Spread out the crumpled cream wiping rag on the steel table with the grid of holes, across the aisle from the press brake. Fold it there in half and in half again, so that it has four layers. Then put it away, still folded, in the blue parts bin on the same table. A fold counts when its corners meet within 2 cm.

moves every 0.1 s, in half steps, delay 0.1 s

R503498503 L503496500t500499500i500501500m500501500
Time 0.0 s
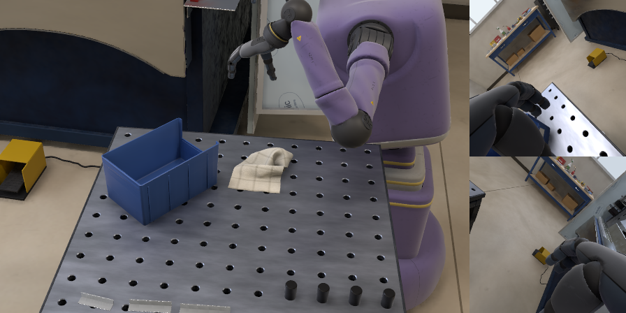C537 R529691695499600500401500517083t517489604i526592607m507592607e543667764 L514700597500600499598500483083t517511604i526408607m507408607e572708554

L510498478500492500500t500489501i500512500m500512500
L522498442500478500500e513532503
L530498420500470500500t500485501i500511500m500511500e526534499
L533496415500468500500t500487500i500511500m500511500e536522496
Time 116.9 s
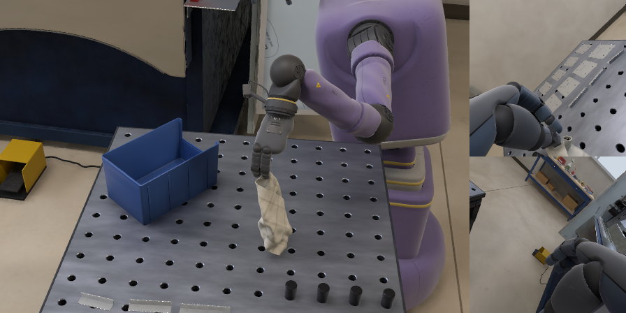C537 R529691695500600500401500517083t517489604i526592607m507592607e543667764 L519700502498600492522509597000t518465607i526455608m507455608e583703551

L525418474494488502500
L515454487496494501500
L506486498
hold
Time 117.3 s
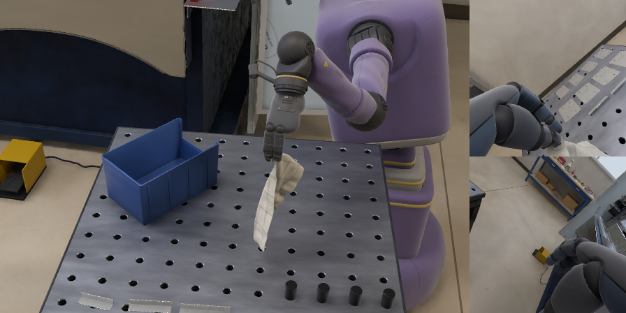C537 R529691695500600500401500517083t517489604i526592607m507592607e543667764 L523687497498599488515512598000t518465607i526455608m507455608e578695552

hold
hold
hold
hold
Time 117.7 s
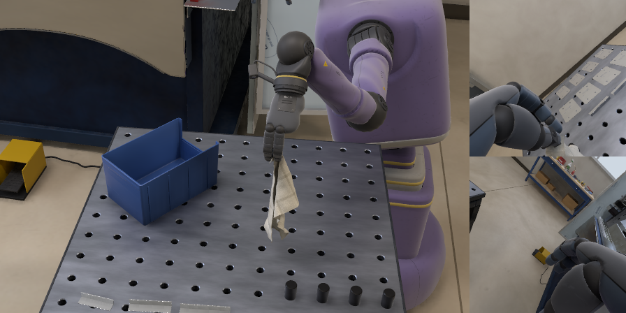C537 R529691695500600500401500517083t517489604i526592607m507592607e543667764 L523687497499599488515512598000t518465607i526455608m507455608e578695552

hold
hold
hold
hold
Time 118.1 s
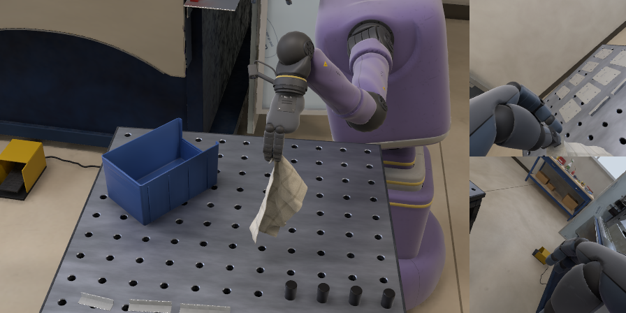C537 R529691695500600500401500517083t517489604i526592607m507592607e543667764 L523687497499599488515512598000t518465607i526455608m507455608e578695552

hold
hold
hold
hold
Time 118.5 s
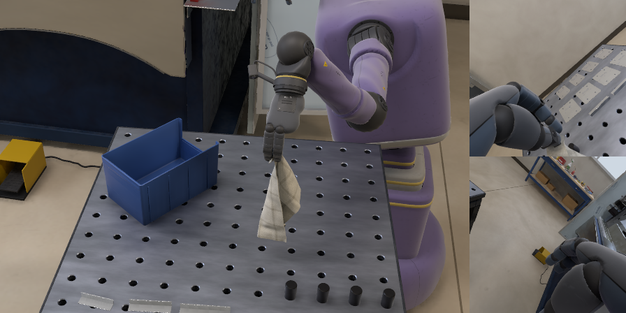C537 R529691695500600500401500517083t517489604i526592607m507592607e543667764 L523687497499599488515512598000t518465607i526455608m507455608e578695552

hold
hold
hold
hold
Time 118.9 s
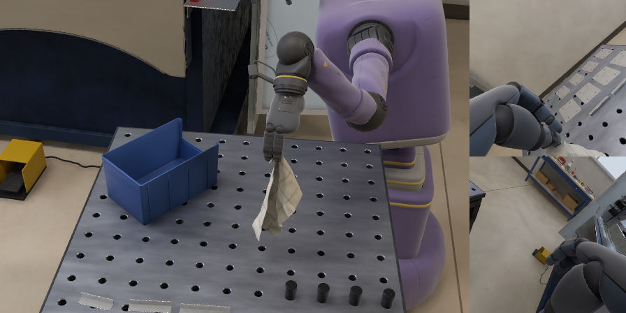C537 R529691695500600500401500517083t517489604i526592607m507592607e543667764 L523687497499599488515512598000t518465607i526455608m507455608e578695552

hold
hold
hold
hold
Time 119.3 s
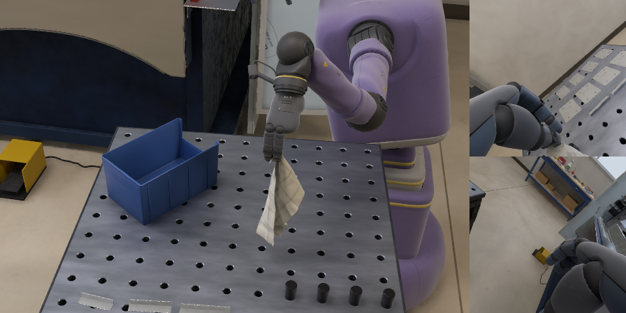C537 R529691695500600500401500517083t517489604i526592607m507592607e543667764 L523687497499599488515512598000t518465607i526455608m507455608e578695552

hold
hold
hold
hold
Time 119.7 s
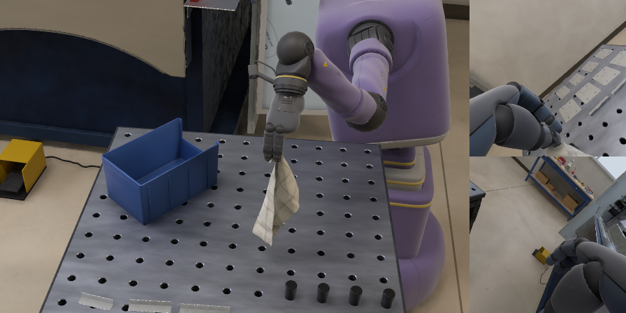C537 R529691695500600500401500517083t517489604i526592607m507592607e543667764 L523687497499599488515512598000t518465607i526455608m507455608e578695552

hold
hold
hold
hold
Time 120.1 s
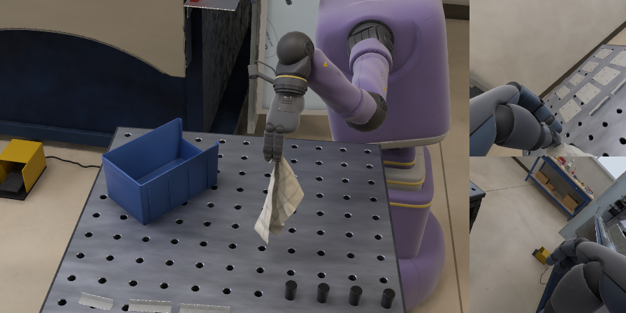C537 R529691695500600500401500517083t517489604i526592607m507592607e543667764 L523687497499599488515512598000t518465607i526455608m507455608e578695552

hold
hold
hold
hold
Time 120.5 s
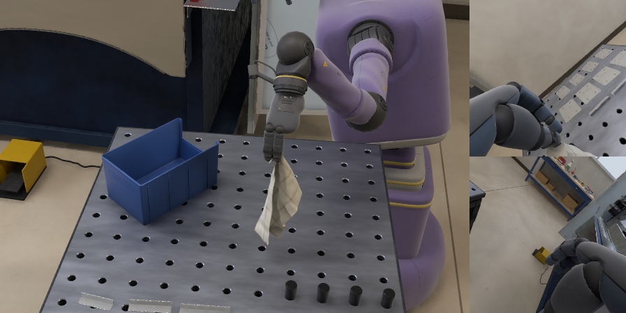C537 R529691695500600500401500517083t517489604i526592607m507592607e543667764 L523687497499599488515512598000t518465607i526455608m507455608e578695552

hold
hold
hold
hold
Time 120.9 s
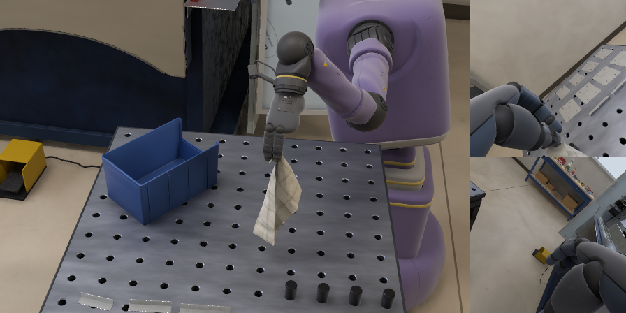C537 R529691695500600500401500517083t517489604i526592607m507592607e543667764 L523687497499599488515512598000t518465607i526455608m507455608e578695552

hold
hold
hold
hold
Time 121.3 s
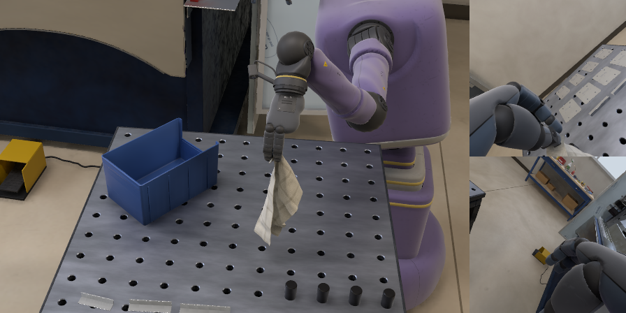C537 R529691695500600500401500517083t517489604i526592607m507592607e543667764 L523687497499599488515512598000t518465607i526455608m507455608e578695552

hold
hold
hold
hold
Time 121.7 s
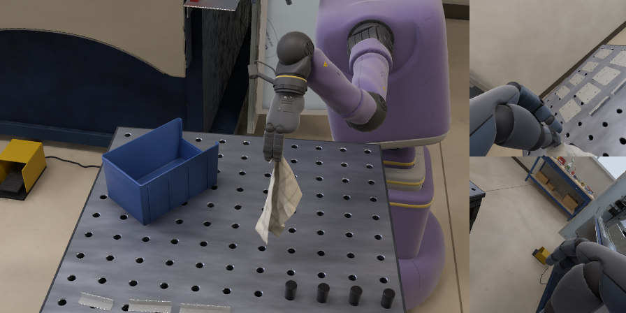C537 R529691695500600500401500517083t517489604i526592607m507592607e543667764 L523687497499599488515512598000t518465607i526455608m507455608e578695552

hold
hold
hold
hold
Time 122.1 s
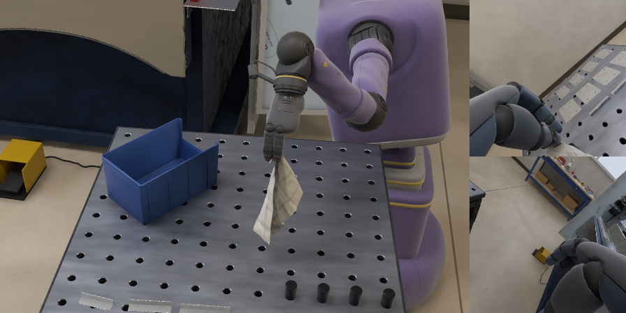C537 R529691695500600500401500517083t517489604i526592607m507592607e543667764 L523687497499599488515512598000t518465607i526455608m507455608e578695552

hold
hold
hold
hold
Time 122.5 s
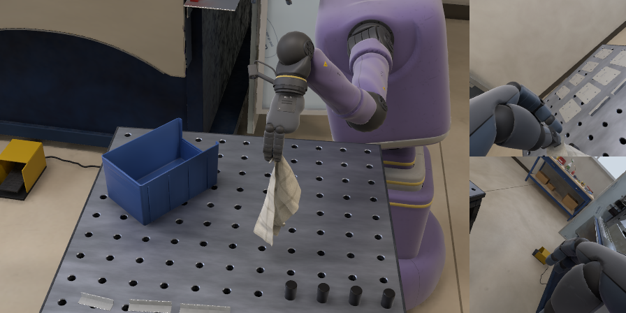C537 R529691695500600500401500517083t517489604i526592607m507592607e543667764 L523687497499599488515512598000t518465607i526455608m507455608e578695552

hold
hold
hold
hold
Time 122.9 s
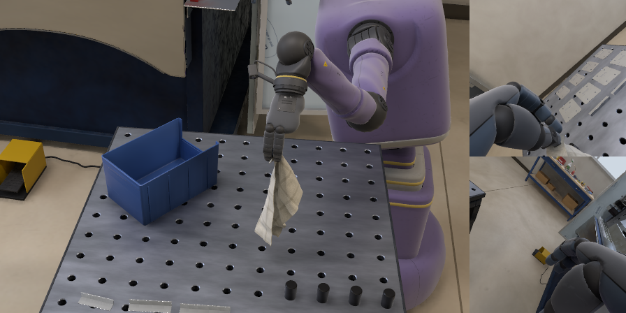C537 R529691695500600500401500517083t517489604i526592607m507592607e543667764 L523687497499599488515512598000t518465607i526455608m507455608e578695552

hold
hold
hold
hold
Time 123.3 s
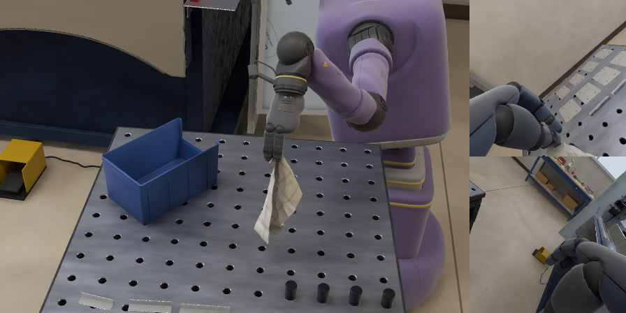C537 R529691695500600500401500517083t517489604i526592607m507592607e543667764 L523687497499599488515512598000t518465607i526455608m507455608e578695552

hold
hold
hold
hold
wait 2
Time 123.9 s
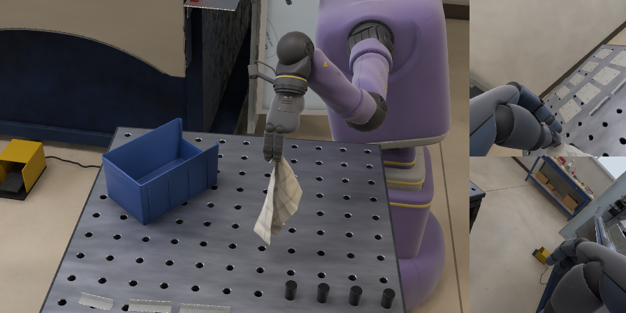C537 R529691695500600500401500517083t517489604i526592607m507592607e543667764 L523687497499599488515512598000t518465607i526455608m507455608e578695552

hold
hold
hold
L528496500
